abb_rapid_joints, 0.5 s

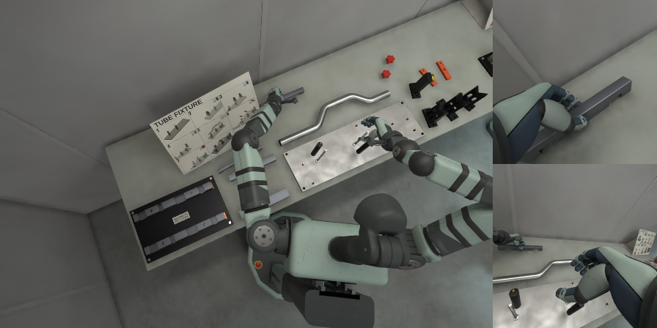R joints 153 40 58 130 53 0 22, 457 -101 301, 11 43 -89, 98 -21 1, 47, tips 12 10 105, 18 69 105, 3 69 106, -11 69 102. L joints 98 20 42 64 19 9 0, 703 168 24, 20 -42 -88, -90 -43 0, 15, tips 13 -24 104, 18 -52 105, 4 -51 106, -10 -51 102. Torso joints 751. Base. Camera 46 253 1258, 26 4 -97, 10 -99 -1
T_ROB_R: MoveAbsJ [152.6,39.8,57.9,130.1,53.2,0.4,22.1], vmax, fine, tool0;
T_ROB_R: g_MoveTo 46.6;
T_ROB_R: Set_thumb [12.3,9.6,104.5];
T_ROB_R: Set_index [17.7,68.9,105.1];
T_ROB_R: Set_middle [3.2,68.7,105.6];
T_ROB_R: Set_ring [-10.6,68.8,102.5];
T_ROB_L: MoveAbsJ [97.5,20.3,41.8,64.3,18.6,8.7,-0.1], vmax, fine, tool0;
T_ROB_L: g_MoveTo 14.9;
T_ROB_L: Set_thumb [13.2,-24.2,104.4];
T_ROB_L: Set_index [17.8,-52.1,105.0];
T_ROB_L: Set_middle [3.6,-51.3,105.8];
T_ROB_L: Set_ring [-10.4,-51.0,101.8];
Set_torso [751.2];
Set_base [0.0,0.0,0.0];

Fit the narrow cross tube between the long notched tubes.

T_ROB_R: MoveAbsJ [152.7,39.9,57.9,130.3,53.2,0.4,22.1], vmax, fine, tool0;
T_ROB_R: g_MoveTo 46.8;
T_ROB_R: Set_thumb [12.4,9.7,104.5];
T_ROB_R: Set_ring [-10.5,68.6,102.5];
T_ROB_L: MoveAbsJ [109.3,21.1,47.4,71.5,35.5,9.7,8.8], vmax, fine, tool0;
T_ROB_L: g_MoveTo 0.0;
T_ROB_L: Set_thumb [14.1,-42.3,98.3];
T_ROB_L: Set_index [16.8,-42.1,102.0];
T_ROB_L: Set_middle [3.6,-43.3,102.8];
T_ROB_L: Set_ring [-10.3,-49.2,101.0];
Set_base [0.1,-0.1,0.0];
